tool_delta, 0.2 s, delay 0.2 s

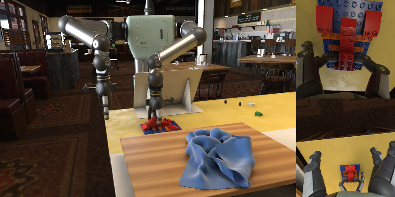R -211 328 996, 0 100 0, -21 0 98, 126, tips 0 -76 145, 23 102 129, 0 73 147, -23 102 129. L 32 420 1060, 1 100 1, 21 0 -98, 29, tips 0 25 127, 23 -87 141, 0 -22 126, -23 -78 145. Base. Camera 450, -1 26 97, 100 3 0

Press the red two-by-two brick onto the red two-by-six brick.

R500500500500500500500t500501500i500500500m500500500r500500500 L500500484500500500516t500507501i500489492m500492503r500484491 B500500500
